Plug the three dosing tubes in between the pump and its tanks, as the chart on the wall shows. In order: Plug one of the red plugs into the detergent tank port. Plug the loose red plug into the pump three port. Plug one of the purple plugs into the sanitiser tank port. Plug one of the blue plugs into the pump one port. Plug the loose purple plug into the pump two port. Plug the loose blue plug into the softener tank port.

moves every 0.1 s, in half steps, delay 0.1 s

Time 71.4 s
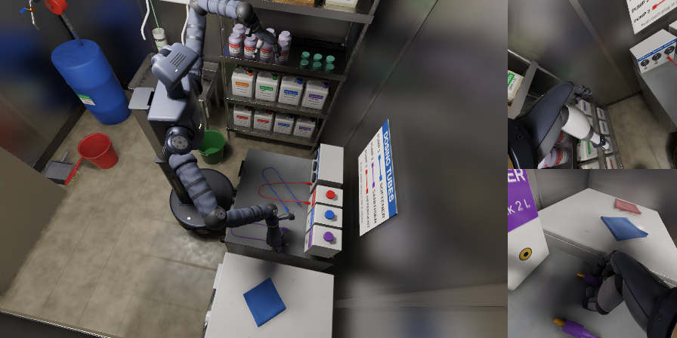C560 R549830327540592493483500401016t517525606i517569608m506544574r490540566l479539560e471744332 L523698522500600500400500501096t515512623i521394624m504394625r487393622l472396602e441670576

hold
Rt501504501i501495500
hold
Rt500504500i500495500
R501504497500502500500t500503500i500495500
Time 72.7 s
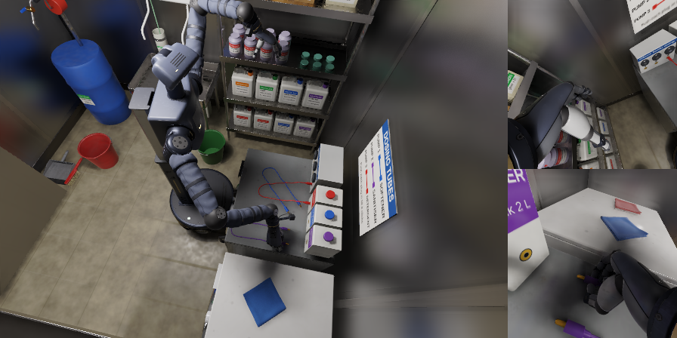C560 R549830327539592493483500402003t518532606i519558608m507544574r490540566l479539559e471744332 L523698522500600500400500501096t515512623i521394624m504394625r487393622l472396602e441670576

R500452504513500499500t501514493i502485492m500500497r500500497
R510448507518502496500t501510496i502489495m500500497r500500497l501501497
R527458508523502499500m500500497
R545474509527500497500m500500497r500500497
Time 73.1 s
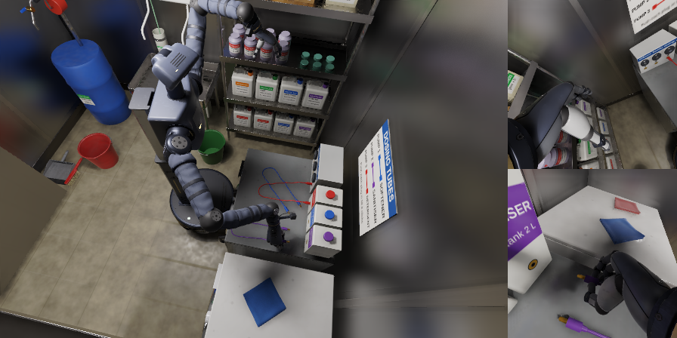C560 R549821328541591500482508402002t518534606i519557608m507544570r491540562l479539556e467739329 L523698522500600500400500501096t515512623i521394624m504394625r487393622l472396602e441670576

R556492508523500499500m500500497r500500497l500500498e529496516
R554506509517502499500t501511494i503488493m500500497l500500498
R542510506510502498500m500500497r499501497l500500498
R524512500504500500500t501513493i503486491m500500497l500501498
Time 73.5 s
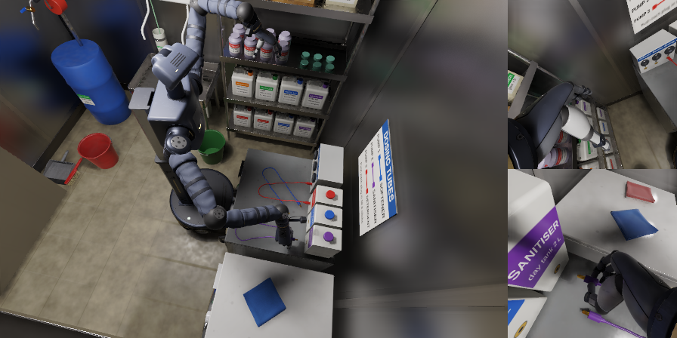C560 R561818331542590516481525405002t518534606i518557608m507544566r491540559l479540553e472739332 L523698522500600500400500501096t515512623i521394624m504394625r487393622l472396602e441670576

R510506498502500499500t501511495i503487493m500501498
Rt501510495i502488493m500501498r500501499l500501499
Rr500502499
hold
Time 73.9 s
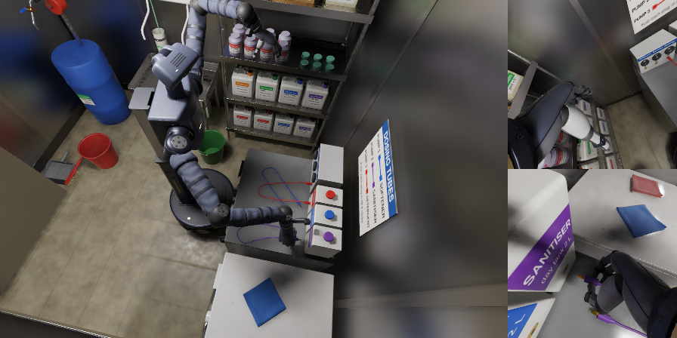C560 R564820331542589518481528406002t518534606i519557608m507545563r490541557l479541551e475740334 L523698522500600500400500501096t515512623i521394624m504394625r487393622l472396602e441670576

hold
hold
R502500499501506502500
R506498499502512504500
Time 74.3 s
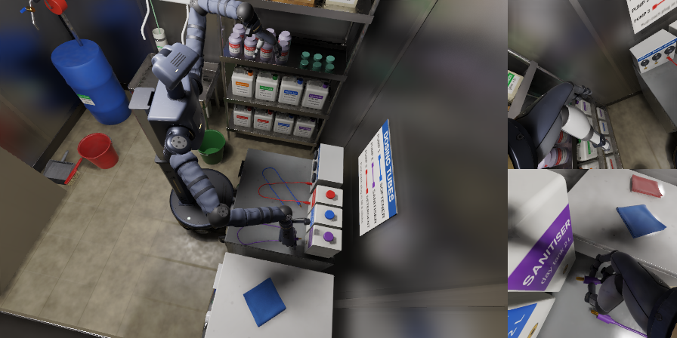C560 R564820331542589518481527406002t517534606i523557608m507545562r490542556l478541551e475740334 L523698522500600500400500501096t515512623i521394624m504394625r487393622l472396602e441670576

R510498498500514504500
R509500500500512504500
R504500500502508504500
Rt503510495
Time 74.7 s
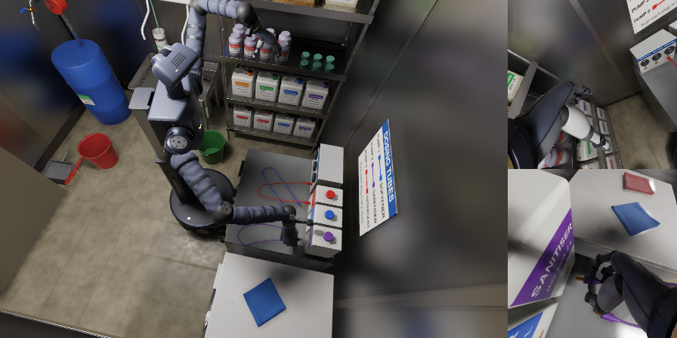C560 R565820330541590514472527408002t517534606i523557608m507545562r490542556l478541551e479741337 L523698522500600500400500501096t515512623i521394624m504394625r487393622l472396602e441670576

hold
hold
R508500499501512502500
R514500498501524506500
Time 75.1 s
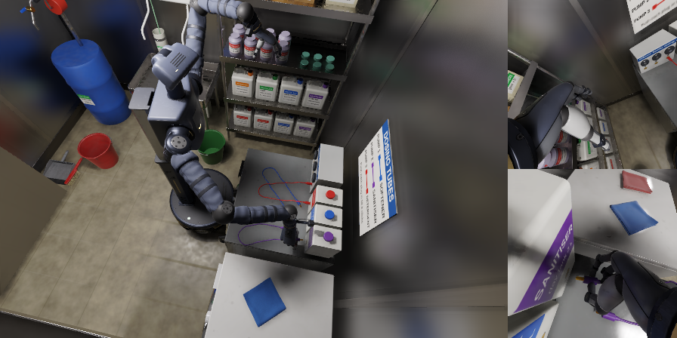C560 R565820330540590514470528409002t518534606i523557608m507545562r490542556l478541551e479741337 L523698522500600500400500501096t515512623i521394624m504394625r487393622l472396602e441670576

R518500501501520506500t504511494
R519500498502512504500
R515498495
R511498495
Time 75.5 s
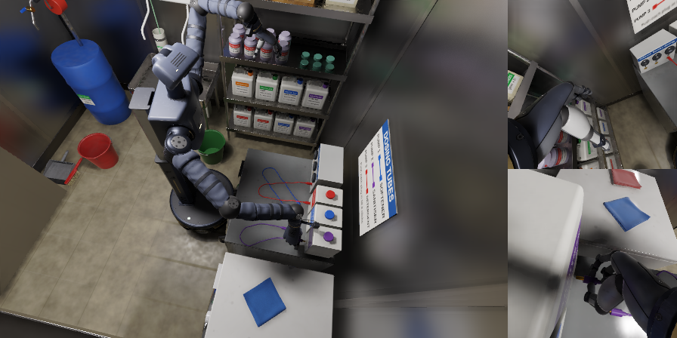C560 R569820330539592510457527414002t519534606i523557608m507545562r490542556l478541551e486743344 L523698522500600500400500501096t515512623i521394624m504394625r487393622l472396602e441670576

R510500498
R512500497t503513493i498486491
Rt504515491i499484489
Rt505518490i500482488
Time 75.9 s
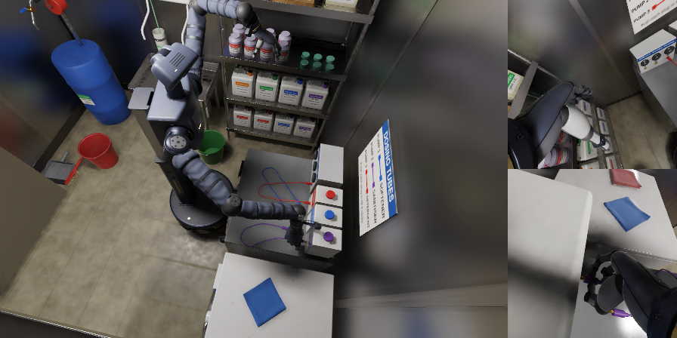C560 R570820329539592510456527414002t518534606i522557608m507545562r490542556l478541551e487743346 L523698522500600500400500502096t515512623i521394624m504394625r487393622l472396602e441670576

Rt506520488i503481487
Rt506522486i504479486
Rt506523485i505479485
R505500496t506523486
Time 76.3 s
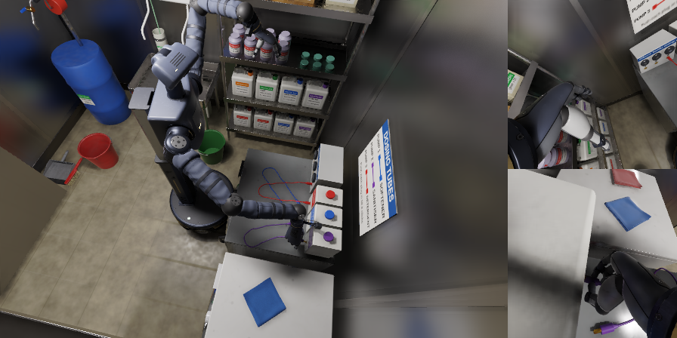C560 R571820329539592510457527414002t517534606i519557607m507545562r490542556l478541551e488743346 L523698522500600500400500501096t515512623i521394624m504394625r487393622l472396602e441670576

R497500497
R487500499
R477502503i505479486
R472502506t502518490i504483490r500501499l500501499
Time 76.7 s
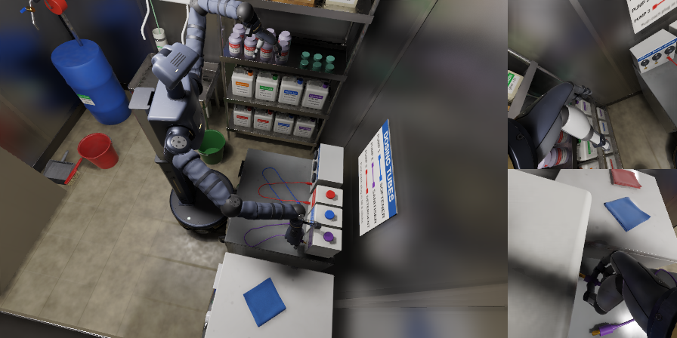C560 R570820329539592509457527414002t521534606i519557607m507545562r490542556l478541551e486743345 L523698522500600500400500501096t515512623i521394624m504394625r487393622l472396602e441670576

R474500505t501514493i503486492m500501499r500501498e485490480
R482500504t500509496i502490495
R492500501i502489494r499501500
Rm500500501
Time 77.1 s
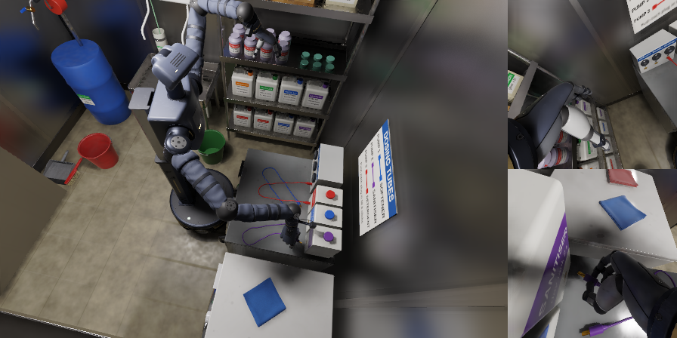C560 R565820330539592509457527414002t522534606i518557608m507546561r490543555l478542550e482741340 L523698522500600500400500501096t515512623i521394624m504394625r487393622l472396602e441670576

hold
hold
R502498499499488498500
R504498498498478495500
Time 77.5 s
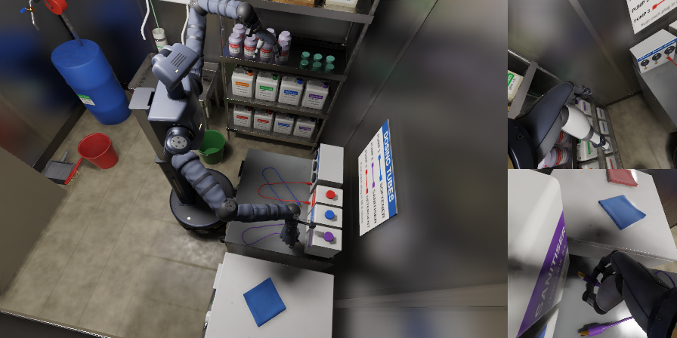C560 R564820330539592510457527414003t521534606i518557608m507546562r489544555l478542550e482741340 L523698522500600500400500501096t515512623i521394624m504394625r487393622l472396602e441670576

R505500496498474495500
R507500497499474494500
R507500497499474494500
R507498495499474492500
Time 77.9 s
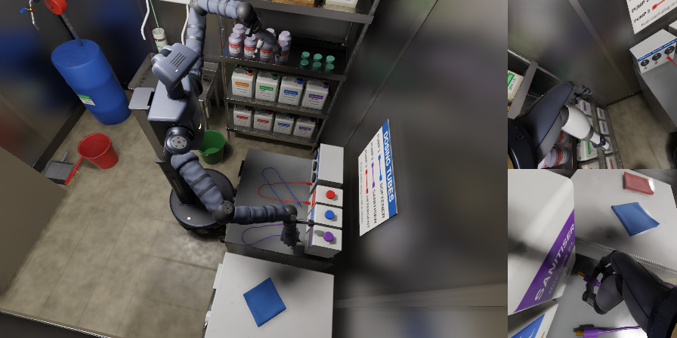C560 R566820330540590516474528407003t521534606i518557608m507546562r489544555l478542550e479741337 L523698522500600500400500501096t515512623i521394624m504394625r487393622l472396602e441670576

R511498495499476494500t499510495m500499500r500499500l500500501
R515500495498482496500
R516500497498490496500
R514500498
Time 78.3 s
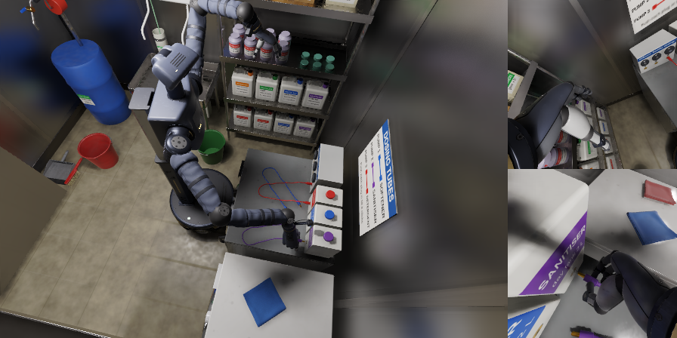C560 R568820329540589522492527404003t521534606i518557608m507545562r490543556l478542551e476741335 L523698522500600500400500501096t515512623i521394624m504394625r487393622l472396602e441670576

R513500499
R511500500
hold
hold
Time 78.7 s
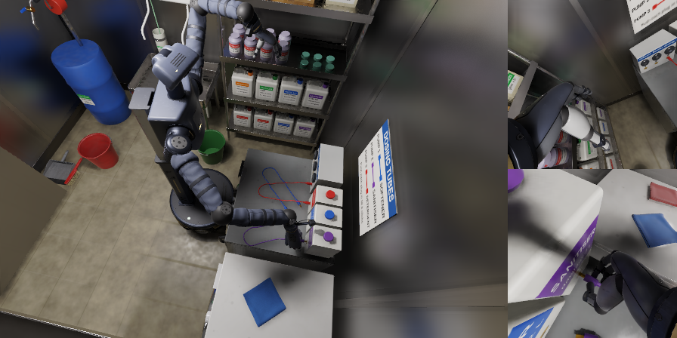C560 R571820329541588522494527404002t520534606i518557608m507545562r490543556l478542551e478742337 L523698522500600500400500501096t515512623i521394624m504394625r487393622l472396602e441670576

hold
R504500500
R509498500
R513498499t500511495i503487492
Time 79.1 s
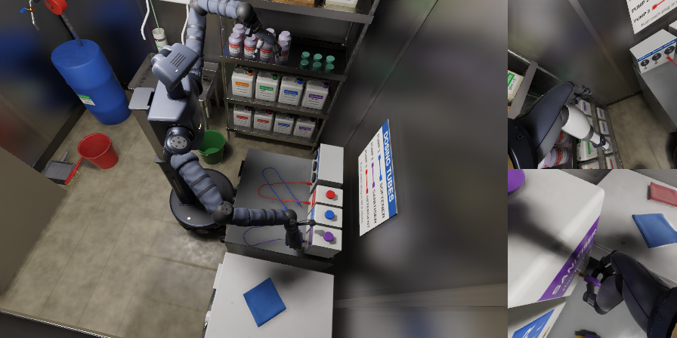C560 R571820328541588522493527404002t520534606i518557608m507545562r490543556l478542551e478742337 L523698522500600500400500501096t515512623i521394624m504394625r487393622l472396602e441670576

R514498498t500514493i504485490
R514498498t500516491i504483488
R514498498t501518490i505481487
R517498499t502520488i505480485
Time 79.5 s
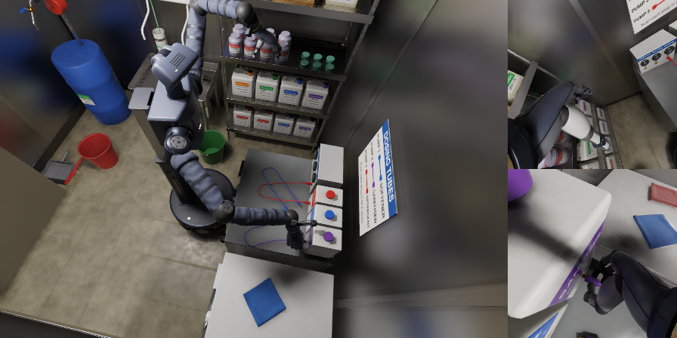C560 R573820328541589522493527404002t519534606i518557608m507545562r490543556l478542551e480742338 L523698522500600500400500502096t515512623i521394624m504394625r487393622l472396602e441670576

R519498498t503522486i506478483
R521498497
R521498497t503522486i505478484
R521498497
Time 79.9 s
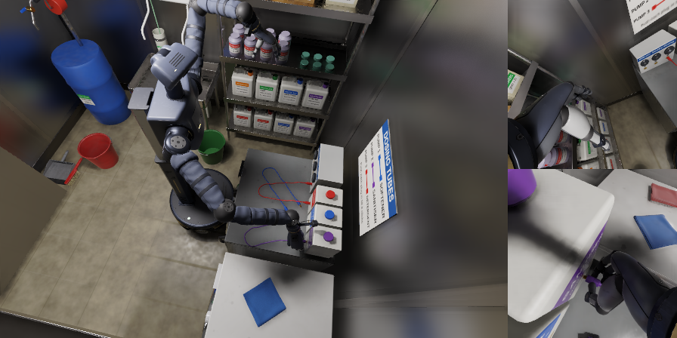C560 R574820328541589522493527404001t517535605i519557607m507545562r490543556l478542551e481743340 L522698522500600500400500502096t515512623i521394624m504394625r487393622l472396602e441670575

R523498497
hold
hold
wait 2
R523498497
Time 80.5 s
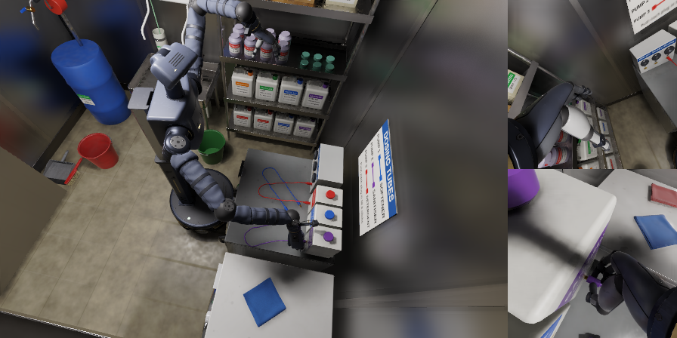C560 R574820328541589522493527404001t515535605i518557608m507545562r490543556l478542551e482743340 L522698522500600500400500502096t515512623i521394624m504394625r487393622l472396602e441670575

hold
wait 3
R523498497
hold
R524498496
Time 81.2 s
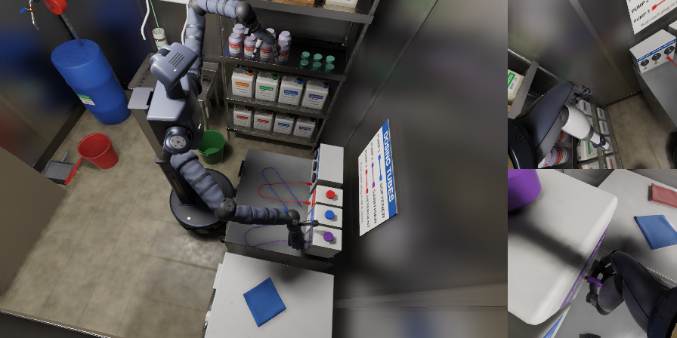C560 R575820328541589522493527404001t515535605i518557608m507545562r490543556l478542551e482743340 L522698522500600500400500501096t515512623i521394624m504394625r487393622l472396602e441670576

hold
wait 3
R522498495
hold
R522500495
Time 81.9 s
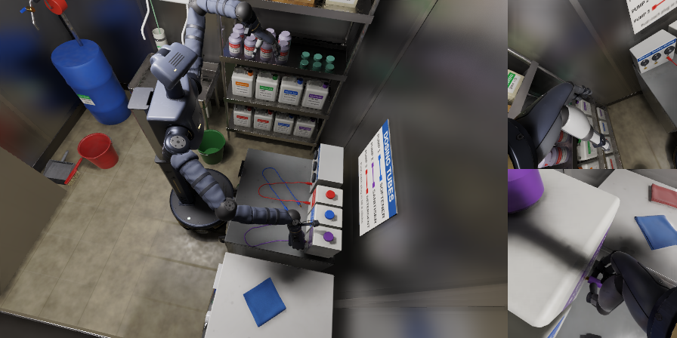C560 R575820328541589522493527404001t514535605i518557608m507545562r490543556l478542551e482743341 L522698523500600500400500501096t515512623i521394624m504394625r487393622l472396602e441670576

R524500496
hold
hold
hold
R512500497e504492500
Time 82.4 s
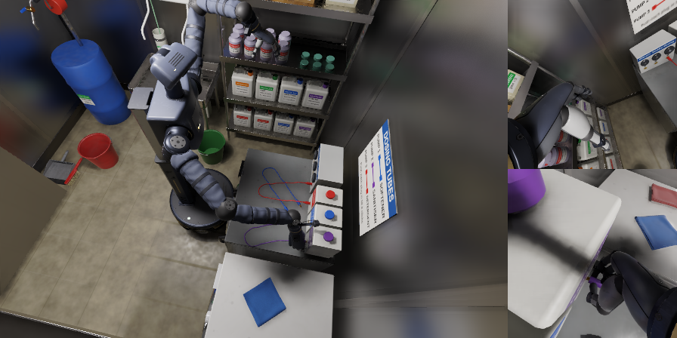C560 R575820328541589521493527404001t514535605i518557608m507545562r490543556l478542551e483743341 L522698523500600500400500501096t515512623i521394624m504394625r487393622l472396602e441670576

R503502501
R496502502
R495502502
hold
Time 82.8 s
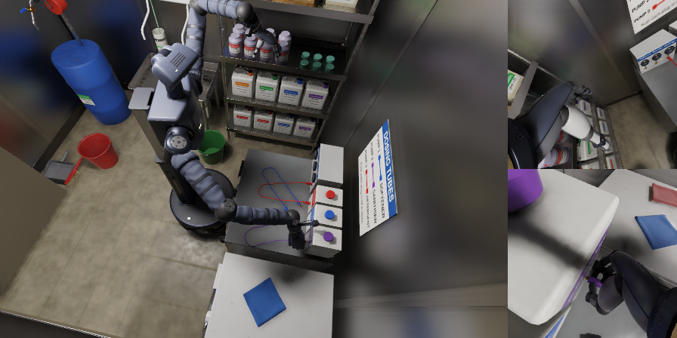C560 R575820328542588522493527404001t516535605i519557608m507545562r490543556l478542551e481742339 L523698522500600500400500501096t515512623i521394624m504394625r487393622l472396602e441670576

R497500503
hold
R496500500 L500500500
R496500500
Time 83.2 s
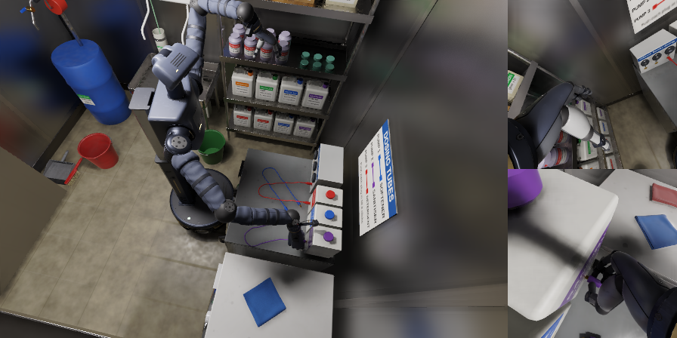C560 R575820328541588522493527404001t517535605i519557608m507545562r490543556l478542551e481742339 L523698522500600500400500501096t515512623i521394624m504394625r487393622l472396602e441670576

R498500501 L498500501
hold
R501500502
hold
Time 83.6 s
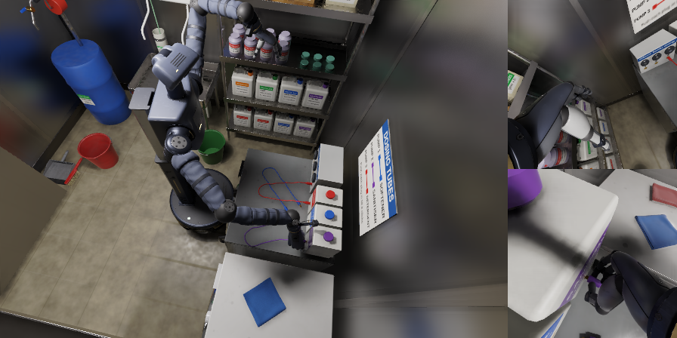C560 R575820328541588522493527404001t518535605i519557608m507545562r490543556l478542551e481742339 L523698522500600500400500501096t515512623i521394624m504394625r487393622l472396602e441670576

hold
hold
Rt501512494i503487493
Rt500500501i500499500
Rt500498500i500501500
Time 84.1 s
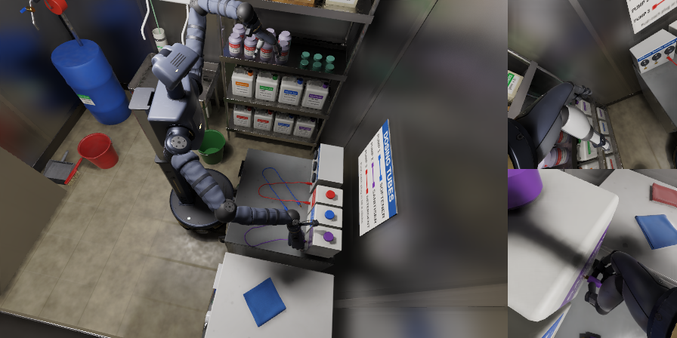C560 R575820328541588522493527404002t517535605i518558608m507545562r490543556l478542551e481742339 L523698522500600500400500501096t515512623i521394624m504394625r487393622l472396602e441670576

Rt500497501i500502500
Rt500496500i500502499
Rt500493500i500508499m500499503r500499502l500499501
Rt500490501i499510499m500499507r501497503l501498505
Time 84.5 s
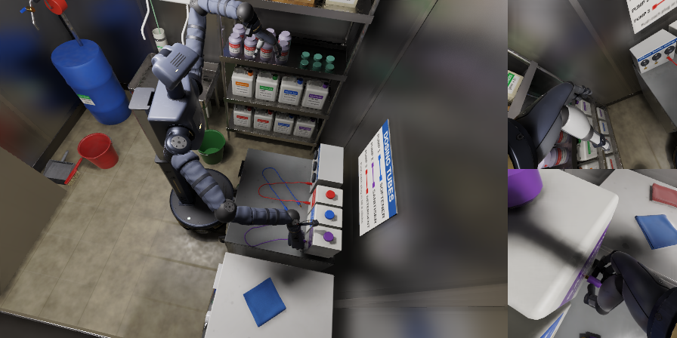C560 R575820328541588522493527404007t517531606i518561608m507545562r490543556l478542551e481742339 L523698522500600500400500501096t515512623i521394624m504394625r487393622l472396602e441670576

R500498500t500495500i499507500m500498507r500498506l501499503
Rm500499507r500499504l501498505
Rm500500505r500500503l500500503
R499500498500502500500t500501500m500501504r500500502l500500502
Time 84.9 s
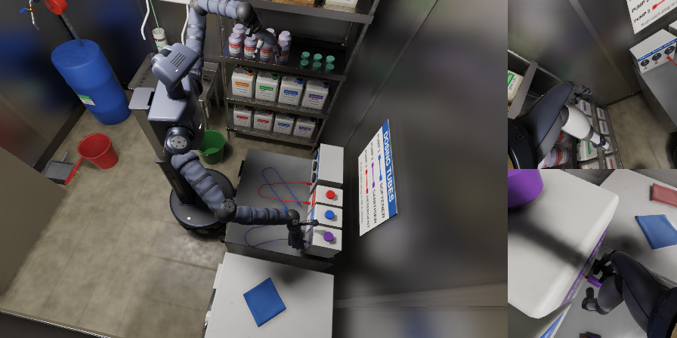C560 R575820328541588522494527404017t517524606i517569608m507543571r490540561l478540556e481742339 L523698522500600500400500501096t515512623i521394624m504394625r487393622l472396602e441670576

R497500499501506502500r500500502l500500502
R494500501501510502500m499501503r500500502
R493500503501514502500r500500502
R494498501499512503500r500500502l501500501
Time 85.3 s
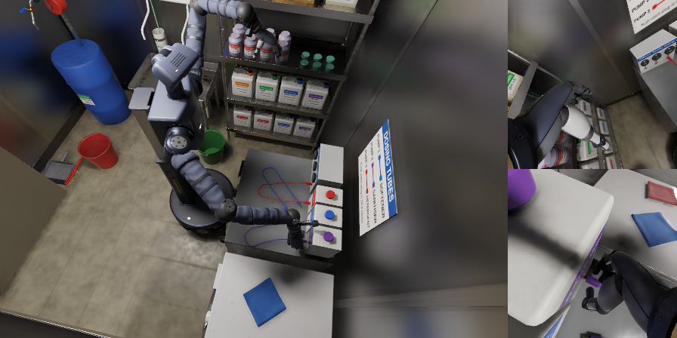C560 R574820328541589520488527405017t517525607i517569608m506544574r490540564l478540558e481742339 L523698522500600500400500501096t515512623i521394624m504394625r487393622l472396602e441670576

R496498500500508500500r500500502
R496498500500506500500m500500499
Rl500499501
hold
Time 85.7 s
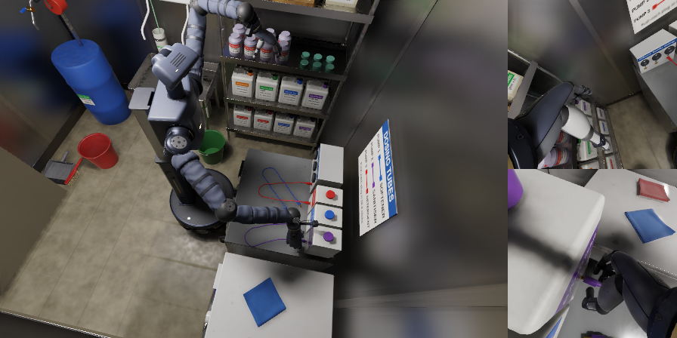C560 R573819328542589517482527406017t517525607i517569608m506544575r490540566l479540559e482742340 L523698522500600500400500501096t515512623i521394624m504394625r487393622l472396602e441670576

hold
Rt500505500i500495500
hold
Ri501495500
Ri501494500
Rt500501500i501494500
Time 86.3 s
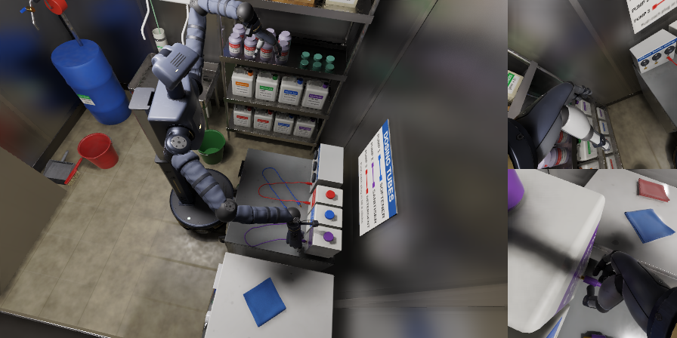C560 R573819328542589517482527405010t517529607i517565608m506544574r490540566l478539560e482742340 L523698522500600500400500501096t515512623i521394624m504394625r487393622l472396602e441670576

Rt500501500i500494500
Rt500503500i500494500
R500500500t500503500i500494500
Rt500501500i500499499
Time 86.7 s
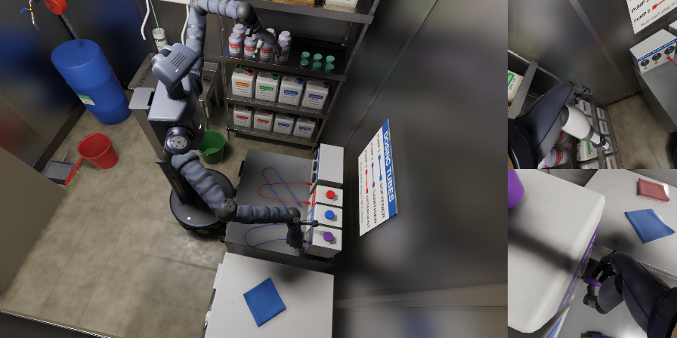C560 R573819328542589517482527405005t517531607i518559609m506544574r490540566l478539560e482742340 L523698522500600500400500501096t515512623i521394624m504394625r487393622l472396602e441670576

Rt501508496i502491494m500500499r500500499l501500499
Rt502517490i504483488m500500497r500500497l501500497
Rt503524485i505478483
Rt503522486i505479484m500500497r500500497
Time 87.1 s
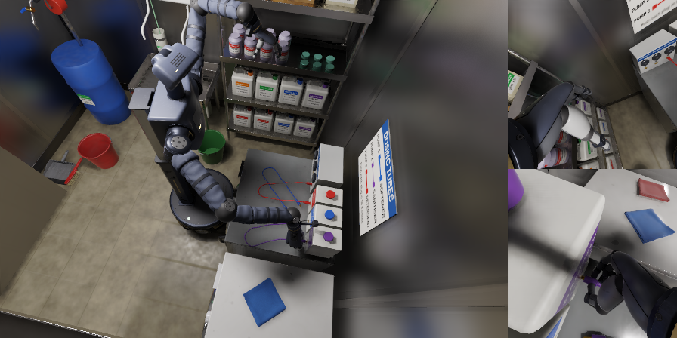C560 R573819328542589518482527405003t517533606i518557608m506544573r490540565l479539559e482742340 L523698522500600500400500501096t515512623i521394624m504394625r487393622l472396602e441670576

Rt503524485i505477484m500500497r500500497l501501497
Rm500500497
Ri505477483m500500497r500500497
Rm500500497r500501497l500500498
